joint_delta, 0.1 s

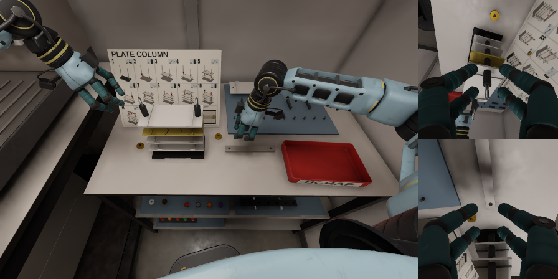R joints 85 62 -91 112 -93 76 71, 463 -217 113, 9 15 -99, -93 36 -3, 25, tips 18 -21 131, 19 21 131, -19 21 131, -19 -20 131. L joints 102 42 -91 80 -66 83 41, 549 147 260, 2 -38 -92, 100 4 1, 28, tips 18 22 131, 19 -22 131, -19 -22 131, -19 21 131. Torso joints 763. Base. Camera 126 -18 575, 58 -14 -80, -24 -97 0

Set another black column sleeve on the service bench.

R544499530537544449603503t500499500i500502501m500502501r500498501 L471534514541518437524501t500500500i500499500m500499500r500501500 B500500500
